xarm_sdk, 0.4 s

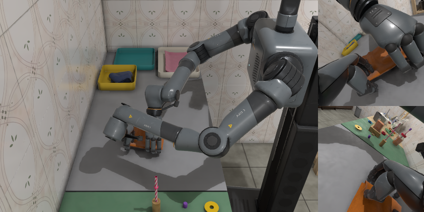R 487 138 845, 0 -11 -99, 0 99 -11, 34, tips 17 22 124, 26 72 125, 6 72 125, -15 72 121. L 607 139 844, 0 -11 -99, 0 99 -11, 34, tips 17 -22 124, 26 -72 125, 6 -72 125, -15 -72 121. Base. Camera 380 1099 1734, 8 -81 -58, -99 -10 0
right.set_servo_cartesian([486.9, 137.9, 845.4, -174.0, -0.2, -180.0])
right.set_gripper_position(298)
right.move_thumb(17.0, 21.6, 123.7)
right.move_index(25.8, 71.7, 124.9)
right.move_middle(5.6, 71.7, 124.7)
right.move_ring(-14.8, 72.3, 121.3)
left.set_servo_cartesian([606.5, 139.4, 844.0, -173.8, -0.2, -179.9])
left.set_gripper_position(301)
left.move_thumb(17.0, -21.8, 123.7)
left.move_index(25.8, -72.2, 124.8)
left.move_middle(5.6, -72.3, 124.8)
left.move_ring(-14.9, -72.3, 120.9)
base.move(0.0, 0.0, 0.0)

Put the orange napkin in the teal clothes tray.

right.set_servo_cartesian([486.4, 137.3, 843.1, -174.0, -0.2, -180.0])
right.set_gripper_position(300)
right.move_thumb(17.1, 21.4, 123.7)
right.move_index(25.3, 71.8, 124.9)
right.move_middle(5.6, 71.8, 124.7)
right.move_ring(-14.3, 71.9, 121.2)
left.set_servo_cartesian([607.0, 139.2, 840.7, -173.8, -0.2, -179.9])
left.set_gripper_position(300)
left.move_thumb(17.1, -21.5, 123.7)
left.move_index(25.4, -71.5, 124.8)
left.move_middle(5.6, -72.4, 124.8)
left.move_ring(-14.4, -72.4, 120.8)
